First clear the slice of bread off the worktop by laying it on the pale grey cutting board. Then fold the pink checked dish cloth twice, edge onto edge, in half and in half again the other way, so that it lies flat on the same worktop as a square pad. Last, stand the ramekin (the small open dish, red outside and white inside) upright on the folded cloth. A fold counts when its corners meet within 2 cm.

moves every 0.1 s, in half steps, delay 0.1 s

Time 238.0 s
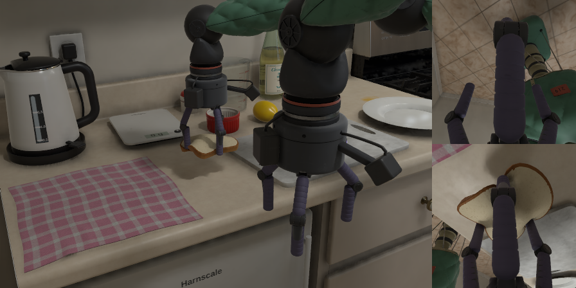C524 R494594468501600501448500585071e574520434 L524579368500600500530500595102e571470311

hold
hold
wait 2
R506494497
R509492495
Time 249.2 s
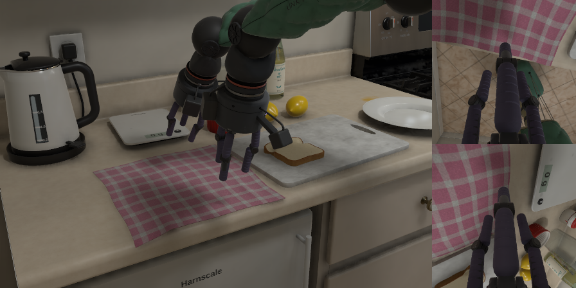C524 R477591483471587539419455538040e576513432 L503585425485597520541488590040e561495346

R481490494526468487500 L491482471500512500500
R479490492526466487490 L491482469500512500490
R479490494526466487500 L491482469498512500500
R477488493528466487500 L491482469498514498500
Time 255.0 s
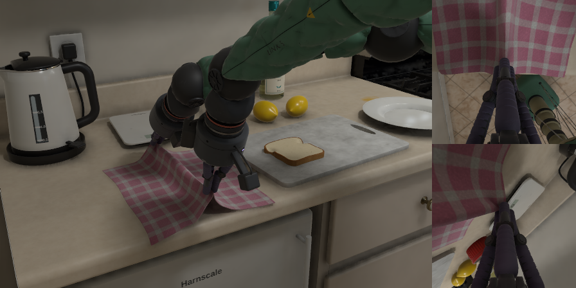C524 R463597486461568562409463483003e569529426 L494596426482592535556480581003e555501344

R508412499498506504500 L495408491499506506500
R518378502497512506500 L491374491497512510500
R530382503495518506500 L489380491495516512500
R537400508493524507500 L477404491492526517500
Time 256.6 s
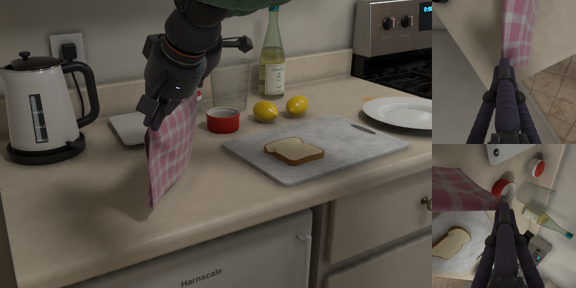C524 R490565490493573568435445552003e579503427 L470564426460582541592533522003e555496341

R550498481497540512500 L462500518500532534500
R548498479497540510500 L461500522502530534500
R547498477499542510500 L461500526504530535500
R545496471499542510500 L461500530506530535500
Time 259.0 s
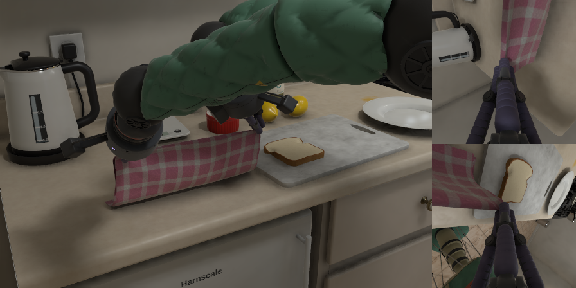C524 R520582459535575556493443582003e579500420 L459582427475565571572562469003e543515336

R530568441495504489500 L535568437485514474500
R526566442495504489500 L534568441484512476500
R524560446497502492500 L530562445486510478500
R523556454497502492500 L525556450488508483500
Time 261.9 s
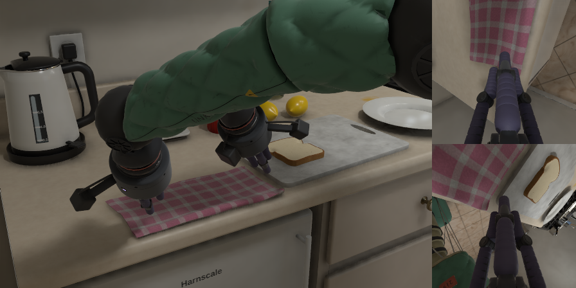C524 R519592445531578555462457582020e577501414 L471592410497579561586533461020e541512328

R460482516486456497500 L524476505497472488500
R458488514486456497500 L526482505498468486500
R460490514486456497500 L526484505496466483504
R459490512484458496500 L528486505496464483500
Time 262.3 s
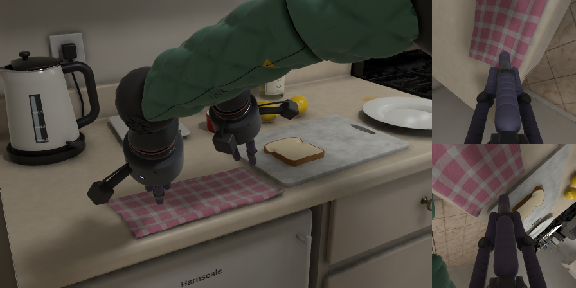C524 R510590448516583554437467570024e578498416 L475588411492581558594525478020e545504328

R459492512484458496500 L529484507496462481500
R459496512484456496500 L529484507496460481500
R461496512484456496504 L530486505496460481500
R461496510486456497500 L532486505494460481500
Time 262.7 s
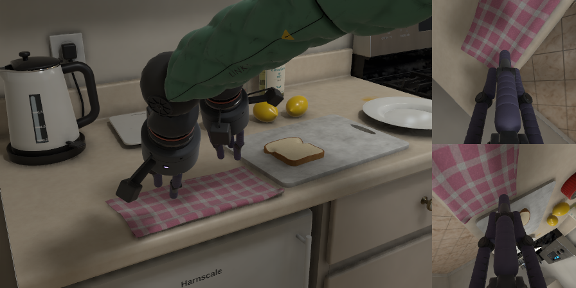C524 R503589450507587549421474556024e579498418 L479586413489583554599515498024e548500328

R465496508486458497508 L534486506494458481500
R465498510486460497500 L534484506496458481500
R467496511486462499500 L536486506496458481508
R467498509488464499500 L536488506496458481500
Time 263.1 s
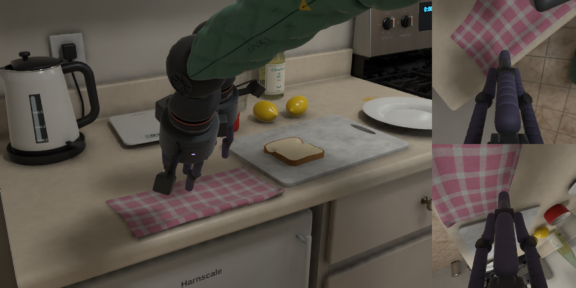C524 R495589452497591542408481535032e579499421 L484584414485587548597504524024e552495330

R469498509488466499500 L534490506494458479500
R471500509488468497500 L534490506496458479500
R473500507488468497500 L530488505496458481500
R473500507490468497500 L532490505496458481500
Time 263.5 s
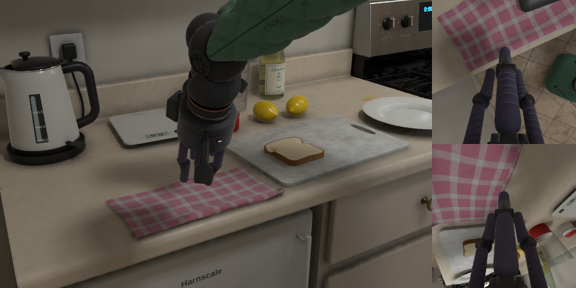C524 R488590455490594532402485514032e577503423 L491582416484590541586492551032e556491333

R475500507490470499500 L534490506494458481500
R475502507490470497500 L534490506496458479500
R475500507490472499500 L531488507496462481500
R483500504494480499500 L522490502497474488500
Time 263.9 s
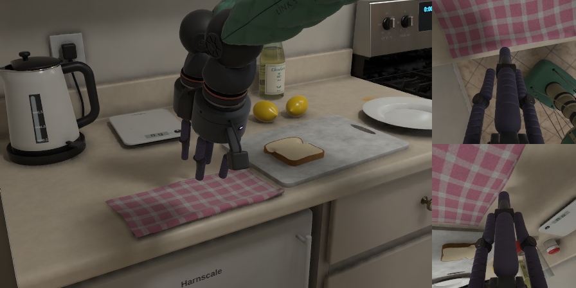C524 R483591456487596523401487495032e575508425 L496581417485593534568484572032e558490335

hold
R500496498500498500500 L504496498500496498500
R502496496 L502496498
hold
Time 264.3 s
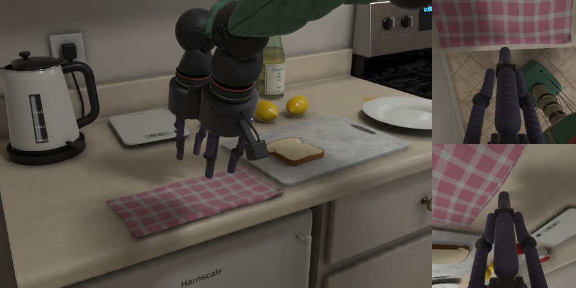C524 R481591457486597520401487489032e574509425 L498581418486594532561483577032e559490336

hold
hold
hold
L500496496
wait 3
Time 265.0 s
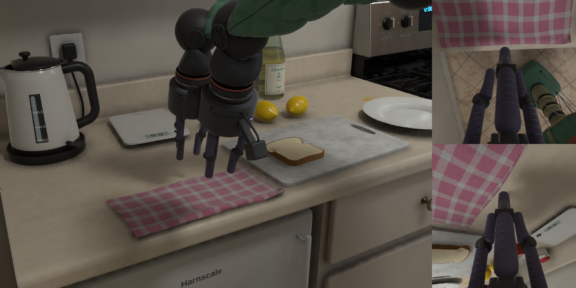C524 R481591457486597520401488490032e574509425 L498581418486594532561482577032e559490336

R499508494 L493520513512496505500
R495520489502502502500 L485544531521492510500
R491530487504504502500 L479564542529490515500
R488530485504504502500 L479564546533490516500
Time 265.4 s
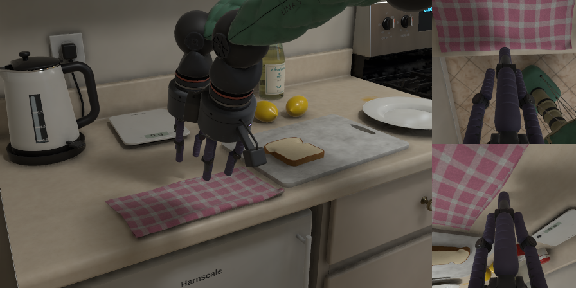C524 R481593456485597520401487490032e573510425 L497584420483591537560480578032e558492336

R489530487504502502500 L481562542531490515500e474542517
R491534487504502502500 L484560535527490513500
R495540493 L490556521519494510500
R498542498 L495552510
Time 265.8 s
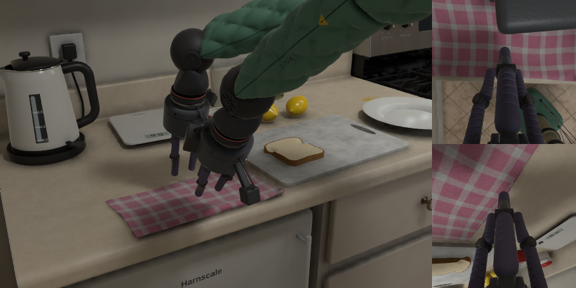C524 R478600454485596523401486492032e571515423 L492597429472581552557470577032e554500339

R502542498 L500544500
R504534498500500500491 L502534496502500502491
R504522496 L505520494
R507516493500500500490 L507516495500500500490
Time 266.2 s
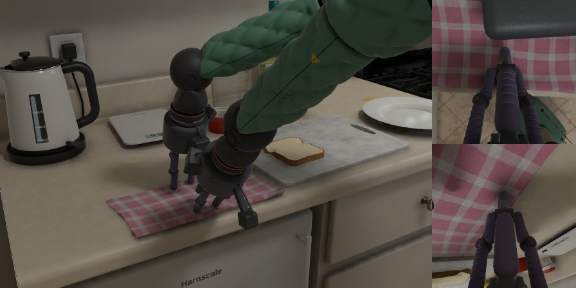C524 R477606454484596523401486492032e570518424 L492604430470579554557469576032e552503340

R507516491 L507516495
R507516491500500500490 L507518495
R507514491500500498490 L507516495498500498490
R507514491500500498492 L509518495498500498490
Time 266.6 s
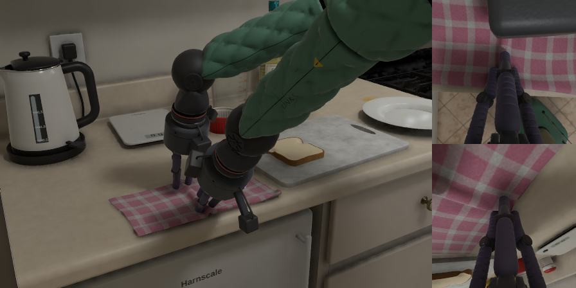C524 R478607453484596524401485492015e570518424 L492605429470578555557469576019e552504340

R505512492500500498494 L507514495498500498493
L509514495498500498494
R505510494
L508512497
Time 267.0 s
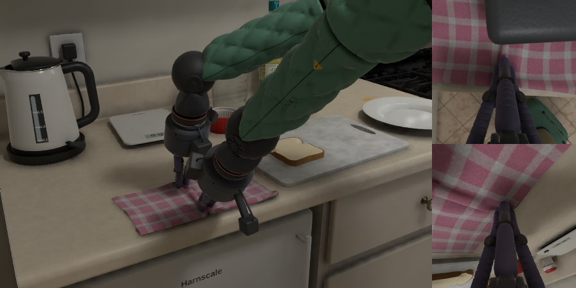C524 R478607453484596524401486492005e570518423 L492605429469578555557469576004e552504340

hold
R504510496498500500490
L508512497498500498490
hold
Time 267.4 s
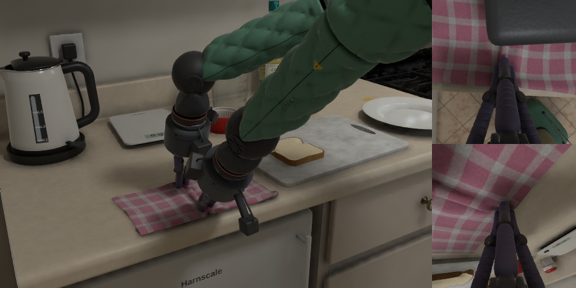C524 R478607453484596524401485492004e570518423 L492605429469578555557469576004e552504340

hold
R504508496 L508510497
R506494497 L509498495
R507476495 L509482495
R506452497 L507456495
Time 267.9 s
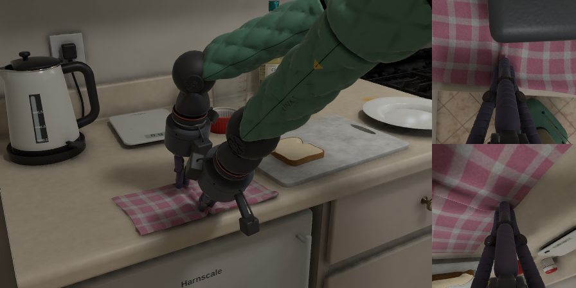C524 R479606452484596523401486492004e571516423 L492605428470578555557469576004e552503340

R504432496 L504434496
R504444496 L502444496
L502470498
hold
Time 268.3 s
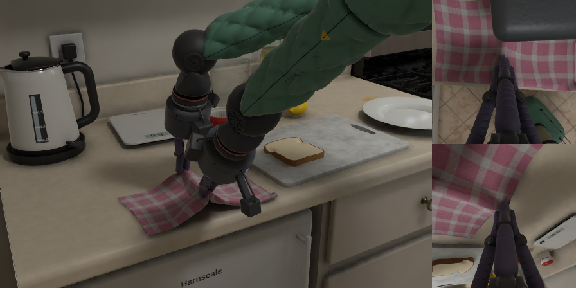C524 R479598452484596523401486492004e572512423 L493597428470578554557469576004e554498338

hold
R502496498
hold
hold
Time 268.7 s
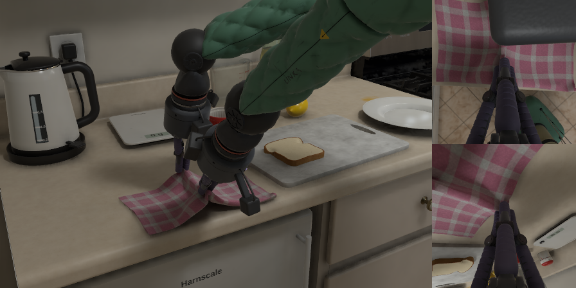C524 R479598452484596523401486492004e572512423 L492597428470578554557469576004e554498338

hold
R502494498
hold
hold
hold
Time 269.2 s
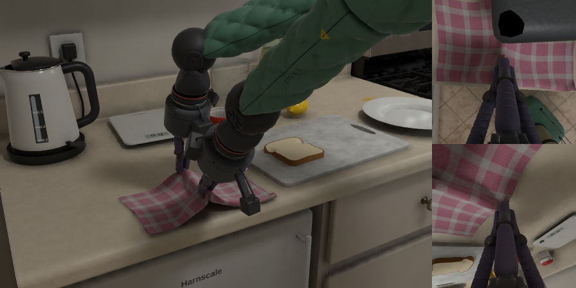C524 R479597452484596523401486492004e572511423 L492597428470578554557469576004e554498338

R502458496 L500454498
R502420498 L498412498
R500388500 L496378498
R500386500 L498380496
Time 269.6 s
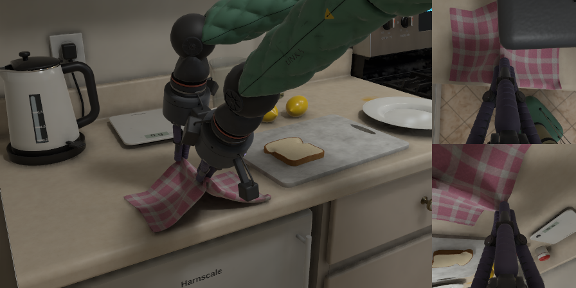C524 R479587452484596523401486492004e574506422 L492585428470578555557469576004e557492335

R496388500 L492386495
R492396495 L488398495
R494428495 L492430495
R498462496 L500464498
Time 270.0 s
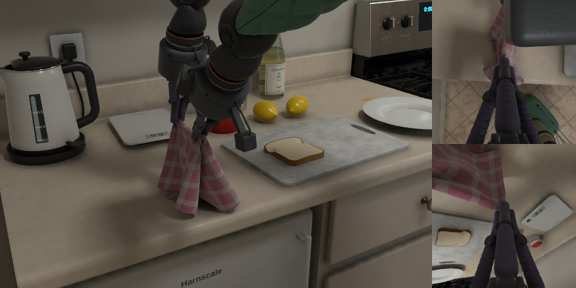C524 R478570452484596523401486492004e574503421 L490568428470578554557469576004e560486333

hold
hold
hold
hold
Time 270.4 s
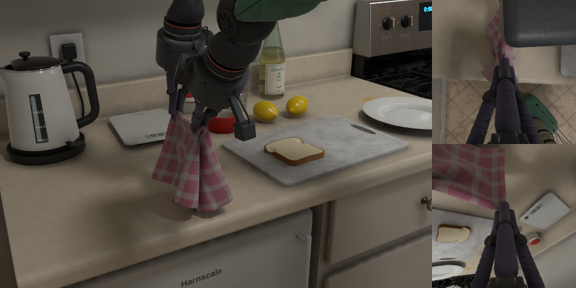C524 R477568452485596523401486492004e574503420 L490566428470578554557469576004e561485332

hold
hold
hold
hold
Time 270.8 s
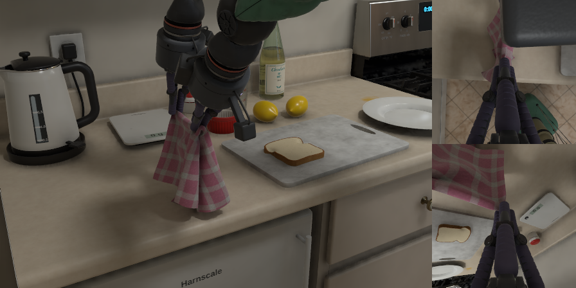C524 R477568452484596523401486492004e574503420 L490566428470578554557469576004e561485332

hold
hold
hold
hold
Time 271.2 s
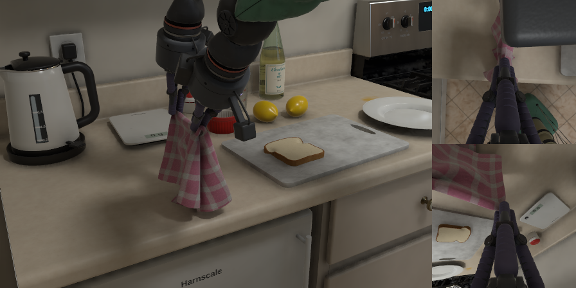C524 R477568452484596523401486492004e574503420 L490566428470578554557469576004e561485332

hold
hold
hold
hold
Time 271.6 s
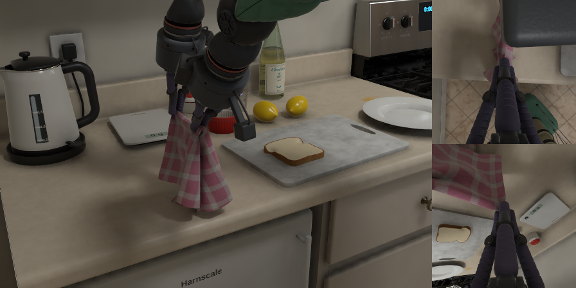C524 R477568452484596523401486492004e574503420 L490566428470578554557469576004e561485332

hold
hold
hold
hold
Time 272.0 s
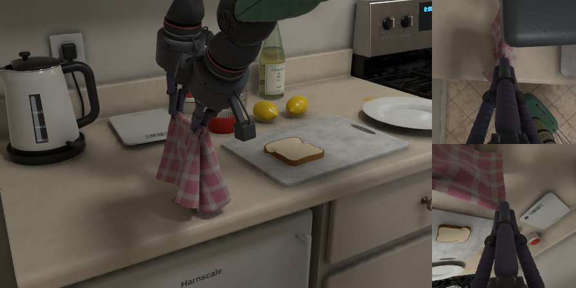C524 R477568452484596523401486492004e574503420 L490566428470578554557469576004e561485332

hold
hold
hold
hold
hold
